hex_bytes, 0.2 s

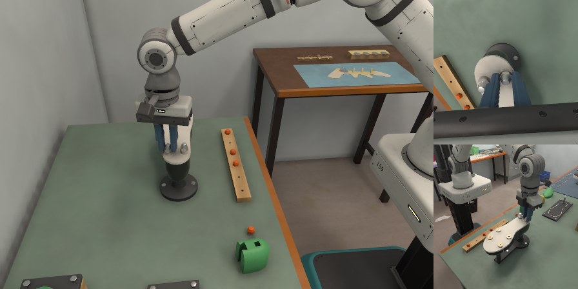R -101 466 598, 1 100 0, -99 1 13, 17. Camera 1404, 1 61 79, 100 -2 0

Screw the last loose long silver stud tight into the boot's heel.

800800800800800800B50
